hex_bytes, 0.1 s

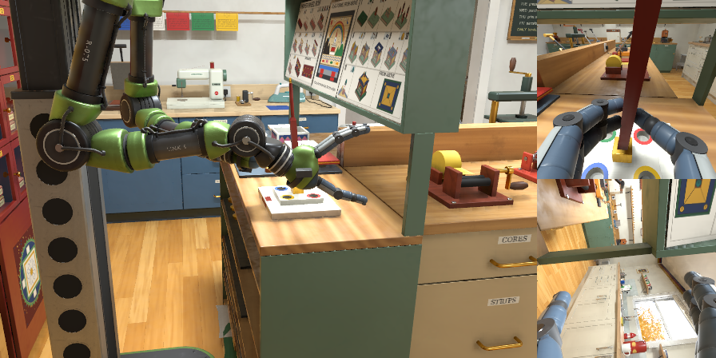R 186 250 902, 100 -5 1, -5 -100 0, 126, tips 0 -75 146, 12 74 147, -12 74 147. L 64 300 1117, 96 18 23, 22 9 -97, 7, tips 0 14 145, 12 -10 145, -12 -10 146. Base. Camera 1277, 0 30 95, 100 -1 0

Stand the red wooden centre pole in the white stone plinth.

8008008008008008000008008008008008008008008008007ED7F08167F47D67E4FFF800800800800800800800800800800800800
